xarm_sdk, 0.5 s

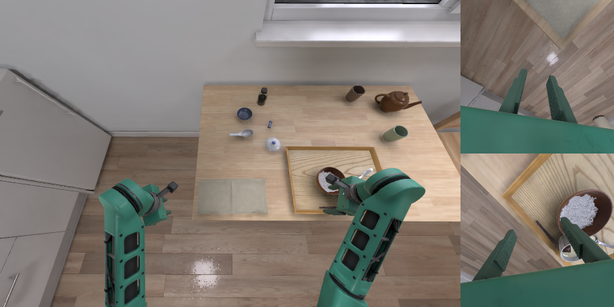R 305 -381 129, -2 1 -100, 91 -41 -3, 87. L 278 238 133, -2 -1 -100, -90 -44 2, 38. Base. Head 0 69. Camera 256 0 741, 36 0 -93, 0 -100 0
right.set_servo_cartesian([304.9, -381.0, 128.7, -178.5, -0.3, 65.5])
right.set_gripper_position(707)
left.set_servo_cartesian([278.1, 238.3, 133.0, 178.8, 0.0, -64.2])
left.set_gripper_position(308)
base.move(0.0, 0.0, 0.0)
head.move(0.0, 68.7)

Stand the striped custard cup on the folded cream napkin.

right.set_servo_cartesian([324.5, -505.9, 129.0, -180.0, 0.1, 54.4])
right.set_gripper_position(828)
left.set_servo_cartesian([286.9, 294.0, 147.4, 179.6, -0.1, -52.7])
